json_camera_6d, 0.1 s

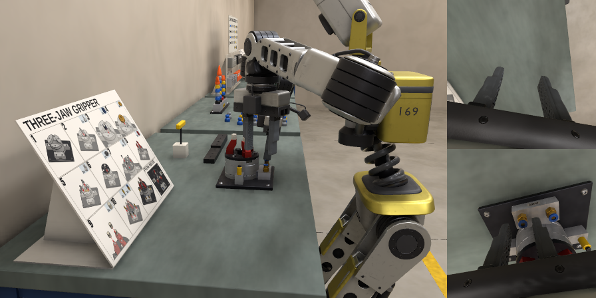R 128 14 1210, -13 95 27, -15 25 -96, 30. L 79 -5 897, 0 96 26, 79 16 -60, 50. Base. Camera 1257, 0 -97 -26
{"right": {"position": [0.128, 0.014, 1.210], "rotation": [0.980, 0.166, -0.106, -0.146, 0.252, -0.957], "gripper": 0.030}, "left": {"position": [0.079, -0.005, 0.897], "rotation": [0.618, -0.209, 0.758, 0.786, 0.159, -0.597], "gripper": 0.050}, "base": [0.000, 0.000, 0.000]}

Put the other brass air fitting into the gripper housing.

{"right": {"position": [0.133, -0.019, 1.206], "rotation": [0.985, 0.151, -0.083, -0.120, 0.256, -0.959], "gripper": 0.042}, "left": {"position": [0.079, -0.005, 0.897], "rotation": [0.618, -0.209, 0.758, 0.786, 0.160, -0.597], "gripper": 0.050}, "base": [0.000, 0.000, 0.000]}
